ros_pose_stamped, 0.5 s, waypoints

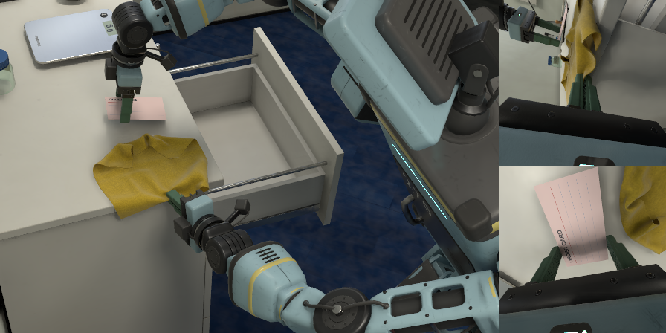R 491 -608 866, 13 -2 -99, 17 99 0, 75. L 459 -353 819, 21 -95 -21, -4 20 -98, 2. Camera 813 730 2064, -30 -64 -71, -93 37 6
right_pose: {position: {x: 0.4907, y: -0.6076, z: 0.8656}, orientation: {x: 0.084, y: 0.994, z: -0.004, w: 0.066}}
right_gripper: {position: 0.0751}
left_pose: {position: {x: 0.4594, y: -0.3534, z: 0.8189}, orientation: {x: -0.084, y: 0.773, z: -0.625, w: 0.070}}
left_gripper: {position: 0.0019}

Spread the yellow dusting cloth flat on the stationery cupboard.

right_pose: {position: {x: 0.4904, y: -0.6482, z: 0.8603}, orientation: {x: 0.084, y: 0.995, z: -0.003, w: 0.049}}
right_gripper: {position: 0.0702}
left_pose: {position: {x: 0.4593, y: -0.3535, z: 0.8187}, orientation: {x: -0.085, y: 0.773, z: -0.625, w: 0.070}}
left_gripper: {position: 0.0000}
